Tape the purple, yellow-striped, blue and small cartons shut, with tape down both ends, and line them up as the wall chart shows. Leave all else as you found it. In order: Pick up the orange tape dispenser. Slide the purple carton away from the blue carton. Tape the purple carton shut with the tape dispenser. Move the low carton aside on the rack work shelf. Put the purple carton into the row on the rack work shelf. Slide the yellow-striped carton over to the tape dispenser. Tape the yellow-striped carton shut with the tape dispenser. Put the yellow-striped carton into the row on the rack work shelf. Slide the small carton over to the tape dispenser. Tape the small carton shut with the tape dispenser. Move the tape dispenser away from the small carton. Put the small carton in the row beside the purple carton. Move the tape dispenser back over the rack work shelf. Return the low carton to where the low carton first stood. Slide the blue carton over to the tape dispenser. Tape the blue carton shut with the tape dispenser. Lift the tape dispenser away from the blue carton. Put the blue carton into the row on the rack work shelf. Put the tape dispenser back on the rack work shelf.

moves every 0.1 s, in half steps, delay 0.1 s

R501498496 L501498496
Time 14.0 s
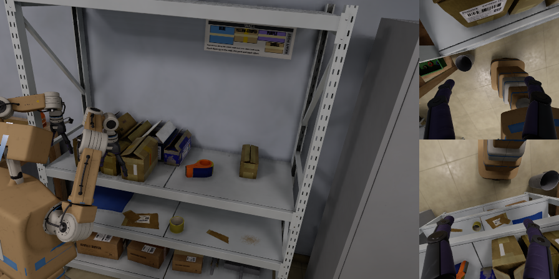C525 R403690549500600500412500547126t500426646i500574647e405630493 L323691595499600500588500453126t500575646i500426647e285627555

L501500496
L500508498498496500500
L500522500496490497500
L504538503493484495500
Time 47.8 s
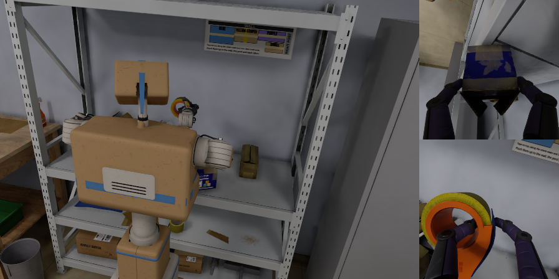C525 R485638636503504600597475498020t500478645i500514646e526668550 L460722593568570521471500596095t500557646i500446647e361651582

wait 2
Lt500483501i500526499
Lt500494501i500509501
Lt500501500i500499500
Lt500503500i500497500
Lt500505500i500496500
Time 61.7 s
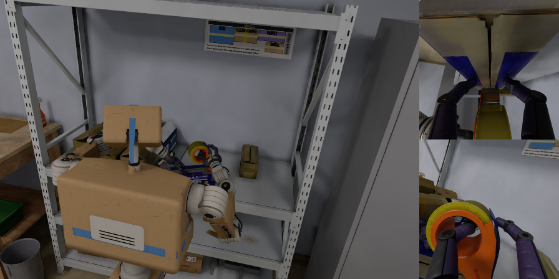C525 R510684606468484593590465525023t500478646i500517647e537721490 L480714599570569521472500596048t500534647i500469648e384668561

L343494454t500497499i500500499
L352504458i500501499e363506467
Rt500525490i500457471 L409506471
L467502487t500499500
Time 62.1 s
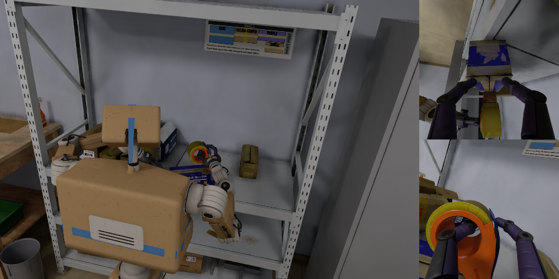C525 R509684606467484593590465525023t500478646i500517647e537721490 L450714591569569522471499596045t500531646i500469647e354670557

hold
hold
hold
hold
R504502501500500500500 L494530497500500502500
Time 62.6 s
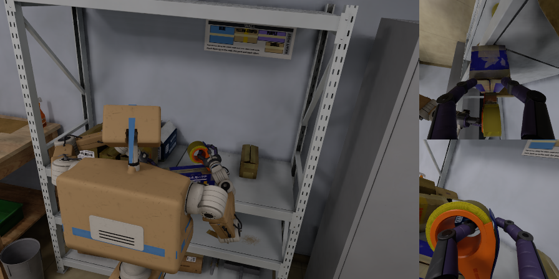C525 R510684606467484593590465526022t500478646i500517647e537721490 L449715590570569520472500596044t500531646i500470647e350670555

R506502501501500494500 L492558499499502504500
R494504499502502488500 L510550503
R478506495504502484500 L531528506
R467506489504500488500 L543510508
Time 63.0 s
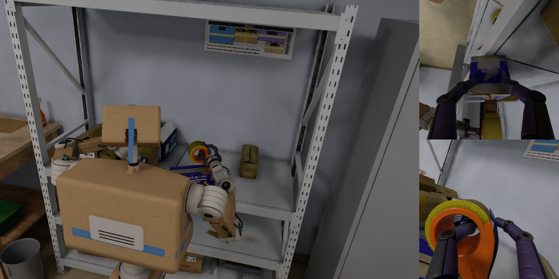C525 R509684606467484593588460525022t500478646i500516647e538720491 L448723590569570519473500596044t500531646i500470647e351674555

R463504487505498497500 L541500508500500498500
R458500484506496503500 L541496508501498496500
R454498484505496505500 L543496508503498492500
R456498484503496505500 L543496508506500485500
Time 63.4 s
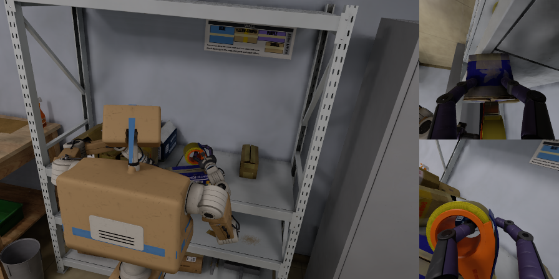C525 R502685604465482592585453523023t500477646i500517647e535722489 L457725593569570519473501596044t500530646i500470647e359676557

R457500486503496506500 L543496508507500481500
R456500486505496507500 L541498508507500479500
R456500486505498505500 L541498510507500477500
R456500484505496505500 L541498510507500477500
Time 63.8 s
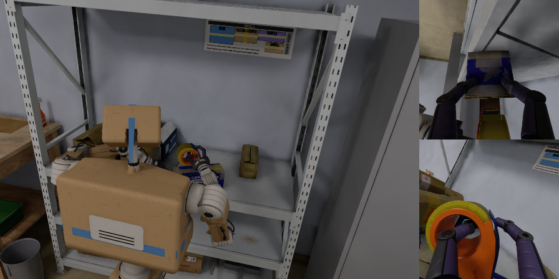C525 R493685601463478590585454524023t500477646i500516647e529724488 L466725595577560522473500596044t500530646i500470647e362681557

R454498484505496507500 L543498510507500475500i500500499
R456498486503496506500 L541498508508500473500
R456498486503496506500 L537500507507498475500
R460498484 L522500503504498484500
